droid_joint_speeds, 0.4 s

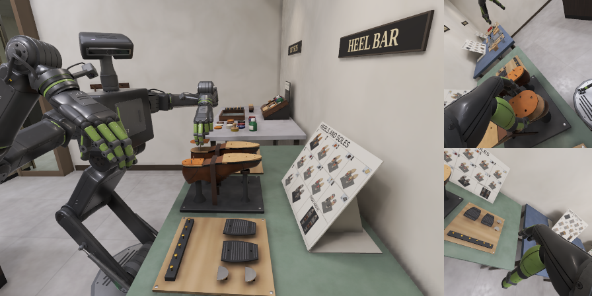R joints 47 76 0 107 80 -103 17, 399 -451 1122, 0 0 -100, 100 0 0, 96, tips 15 -12 123, 21 106 124, 4 106 125, -13 107 122, -28 104 102. L joints 85 45 -70 119 96 -67 -4, 384 52 1008, 2 -2 -100, -21 98 -2, 55, tips 15 -12 125, 24 -82 125, 6 -82 125, -10 -41 59, -22 -41 54. Torso joints 379. Base. Camera 771 -802 1285, -31 89 -32, 95 32 -4

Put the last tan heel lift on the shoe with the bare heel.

[0.01, 0.00, 0.00, -0.01, 0.00, 0.00, 0.00, 0.00, 0.000, 0.000, 0.000, 0.000, 0.000, 0.000, 0.000, 0.000, 0.000, 0.000, 0.000, 0.000, 0.000, 0.000, 0.000, -0.04, -0.01, -0.03, 0.01, -0.06, 0.03, 0.01, 0.58, 0.000, 0.000, 0.000, 0.000, 0.000, 0.000, 0.000, 0.000, 0.000, 0.000, 0.000, 0.000, 0.000, 0.000, 0.000, -0.001, 0.000, 0.000, 0.000]
